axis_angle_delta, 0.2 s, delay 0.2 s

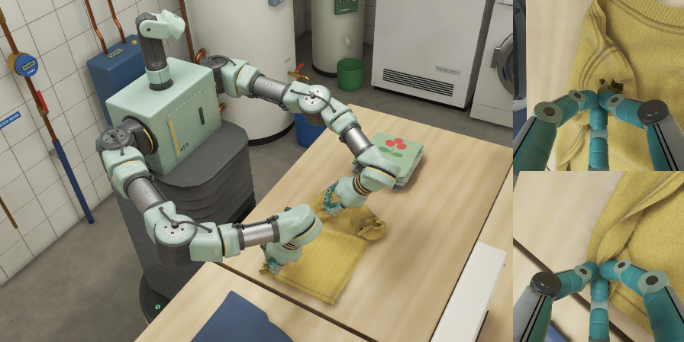R 472 -159 833, -45 7 -89, 89 1 -45, 3, tips 0 -8 148, 9 5 147, -8 6 147. L 516 83 845, -61 0 -80, 58 69 -44, 3, tips 0 9 147, 7 -5 148, -9 -5 147. Base. Camera 1004 -841 1900, -47 59 -65, 82 56 -9

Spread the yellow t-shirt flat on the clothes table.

right position: 0.2 -0.1 -0.3; rotation: -0.55 -0.84 0.00 0.4; gripper: 0.0; thumb: 0.0 1.3 -0.7; index: -1.4 -0.8 -0.8; middle: 1.4 -0.9 -0.8
left position: 0.9 -0.1 -0.8; rotation: -0.09 -0.89 -0.44 1.2; gripper: 0.0; thumb: 0.0 -1.2 -0.6; index: -1.6 1.0 -1.0; middle: 1.4 0.8 -0.8
base: 0.0 0.0 0.0
